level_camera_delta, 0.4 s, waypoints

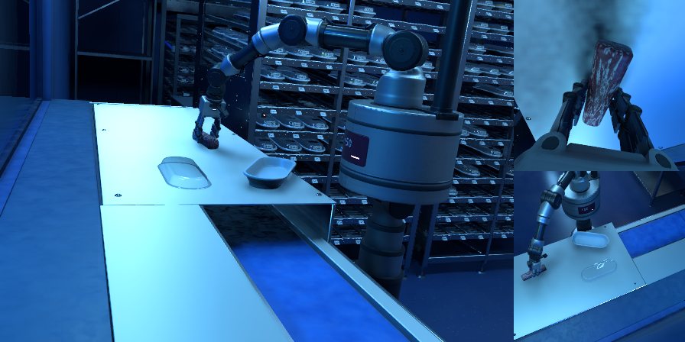R -163 349 1917, -15 93 33, -91 0 -42, 48. Camera 1285, 2 24 97, 100 -10 0

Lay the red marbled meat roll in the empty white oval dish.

R510438480500500500498
